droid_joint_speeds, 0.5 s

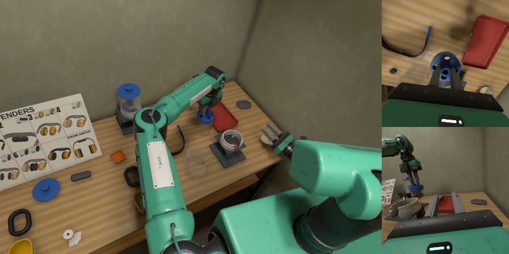R joints -10 18 13 109 -68 33 -85, 570 -334 142, 88 45 18, 45 -89 0, 33. L joints 88 1 -93 57 -90 86 -108, 695 -62 180, 0 0 -100, 27 -96 0, 24. Torso joints 669. Base. Camera 10 311 995, 58 -26 -77, -29 -95 10

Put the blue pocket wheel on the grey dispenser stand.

[0.00, 0.00, 0.00, 0.00, 0.00, 0.00, 0.00, 0.70, 0.08, -0.03, 0.04, 0.34, 0.03, 0.06, 0.30, 0.85, 0.000, 0.000, 0.000, 0.000]
